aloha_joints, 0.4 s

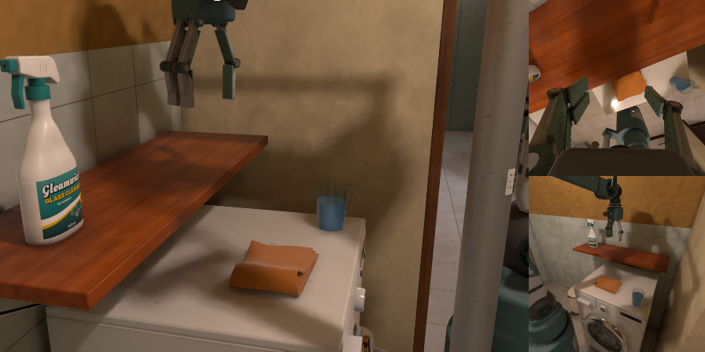R joints -35 -4 99 1 90 14, 519 350 1223, 0 2 -100, 36 -93 -2, 120. Torso joints 76. Camera -427 777 1371, 82 -49 -29, -51 -86 -1
[-0.611, -0.068, 1.735, 0.019, 1.563, 0.247, 0.73, 0.076]

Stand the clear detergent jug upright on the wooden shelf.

[-0.484, -0.108, 1.818, -0.005, 1.571, -0.072, 0.73, 0.076]
